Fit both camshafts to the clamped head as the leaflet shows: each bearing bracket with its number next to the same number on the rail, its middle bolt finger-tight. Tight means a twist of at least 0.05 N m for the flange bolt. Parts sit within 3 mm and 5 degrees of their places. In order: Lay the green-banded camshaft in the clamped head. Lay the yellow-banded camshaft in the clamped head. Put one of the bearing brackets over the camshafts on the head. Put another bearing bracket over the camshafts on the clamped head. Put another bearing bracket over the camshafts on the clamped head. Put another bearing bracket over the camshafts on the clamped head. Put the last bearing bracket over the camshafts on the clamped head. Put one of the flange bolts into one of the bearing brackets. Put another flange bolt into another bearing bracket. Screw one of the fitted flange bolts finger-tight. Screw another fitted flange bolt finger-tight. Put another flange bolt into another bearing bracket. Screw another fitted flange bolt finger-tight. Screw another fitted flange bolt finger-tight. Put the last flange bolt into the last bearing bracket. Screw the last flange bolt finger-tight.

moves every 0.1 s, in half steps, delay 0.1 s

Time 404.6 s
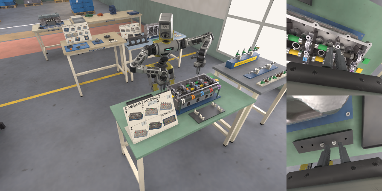C538 R543742583500600500412500452024e472680596 L629699591500600500575500566009e659634656

L550500496500424500500
L550500496500424500500
L553498497500426500500
L556496498500426500500
L558498497500424500500
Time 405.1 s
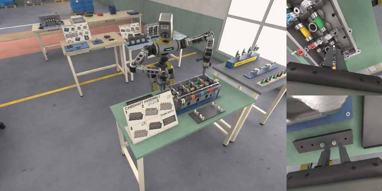C538 R543741583500600500412500452024e472680596 L643699590500600500514500599009e662633659

L556502498500424500500e515510509
L556502498499426498500e514514507
L553502497500428500500e515520504
L544502496500434500500e512516502
L534506498500444500500
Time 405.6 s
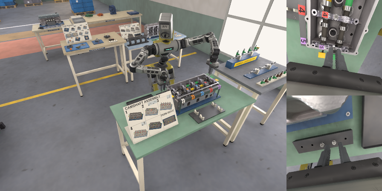C538 R543741583500600500412500452024e472679596 L658699590499600500448500585009e665637661

L522514500500464500500
L511522500500484500500
L504516500
hold
hold
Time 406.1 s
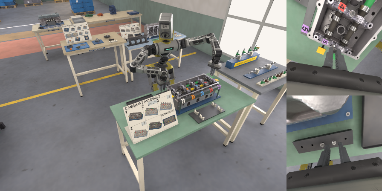C538 R543741583500600500412500452024e472679596 L661702590500600500434500575009e666638661

hold
R500506500 L502502499
R499514503499500498500 L504502500
R499520503
R501522502 L503502501
R502520499 L500504500
